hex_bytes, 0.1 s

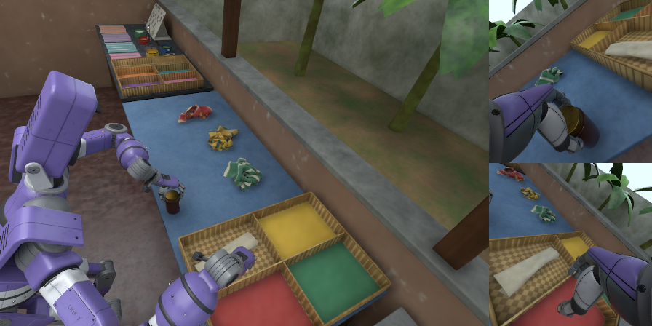R 63 812 409, 0 100 0, 57 0 82, 56, tips 15 11 124, 21 82 125, 4 82 126, -13 83 122. L -220 930 788, 0 100 0, -89 0 -45, 57, tips 15 -12 124, 24 -84 125, 6 -84 125, -10 -43 56. Base. Camera 1025, 7 66 75, 99 -11 0

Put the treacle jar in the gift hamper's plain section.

8008008008008008006AA80080080080080080080080080080080080080C7EB7D58008008008EF800800800800800800800800800800800800800800800
